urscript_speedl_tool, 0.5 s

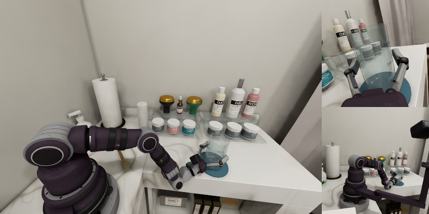R 211 341 322, 86 -23 46, 48 0 -88, 70. Camera 418, 0 44 90, 100 0 0

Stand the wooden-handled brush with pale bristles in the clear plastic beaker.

speedl(in_tool([0.018, 0.001, -0.015, -0.02, -0.04, 0.02]), a=5)
rq_move(10)
